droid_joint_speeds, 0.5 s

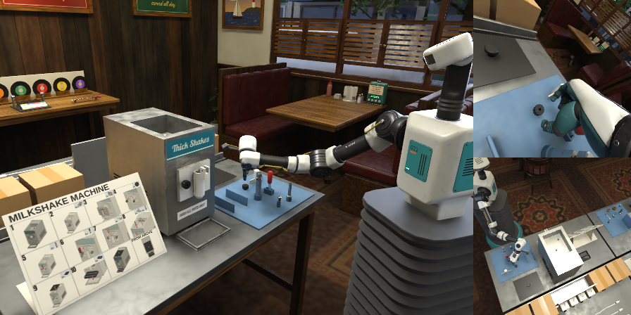R joints 27 42 67 -3 -103 97, 384 -662 88, -1 -7 -100, -48 -87 6, 29, tips 15 17 125, 15 78 126, 7 44 74, -10 40 66, -21 40 59. Torso joints 336. Base. Camera 901 741 759, -29 -88 -36, -95 30 3

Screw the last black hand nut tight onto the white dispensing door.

[0.06, 0.03, -0.18, 0.09, 0.10, -0.04, 0.70, 0.000, 0.000, 0.000, 0.000, 0.000, 0.000, 0.000, 0.000, 0.000, 0.000, 0.000, 0.000, 0.000, 0.000, 0.000, 0.000, 0.000, 0.000, 0.000]
